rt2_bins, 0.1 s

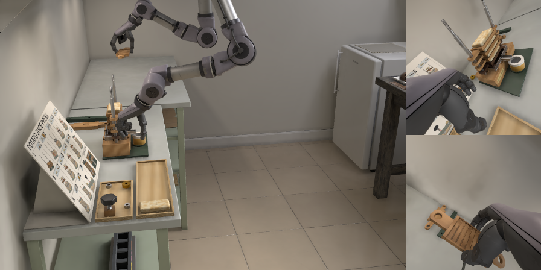R 399 -278 321, -1 0 -100, 100 0 -1, 52, tips 15 13 124, 23 80 125, 5 80 125, -12 43 56, -28 40 51. L 291 310 132, 0 0 -100, -91 42 0, 59, tips 15 -10 124, 24 -84 125, 5 -84 126, -11 -40 66, -27 -37 59. Base. Camera 41 1871 757, 0 -93 -37, -100 1 -2

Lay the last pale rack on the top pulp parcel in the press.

0 128 128 128 128 128 128 156 128 128 128 128 128 128 128 128 128 128 128 128 128 128 128 128 128 128 128 128 128 98 128 128 128 128 128 128 128 128 128 128 128 128 128 128 128 127 132 128
